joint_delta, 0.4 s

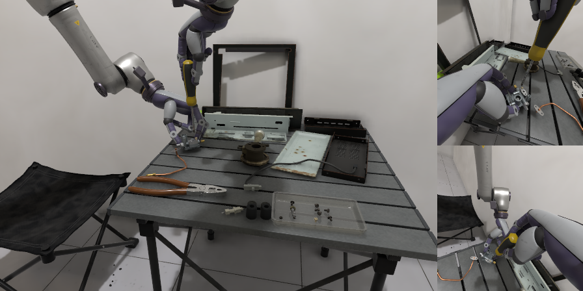R joints -3 69 90 -109 -22 45, 588 22 191, -2 12 -99, 35 93 10, 14, tips 13 36 136, 24 69 138, 5 64 137, -11 28 71. L joints 17 95 62 -112 -35 83, 602 62 23, -30 -55 -78, -88 48 0, 31, tips 16 -29 136, 24 -73 137, 6 -79 137, -11 -28 70. Camera 145 -487 320, 66 63 -40, 69 -72 -1

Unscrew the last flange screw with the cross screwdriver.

R435472583998551187486t504520493i499482493m500496498r500500500 L501506496500502497485t496479494i501505499m499517494r500500500
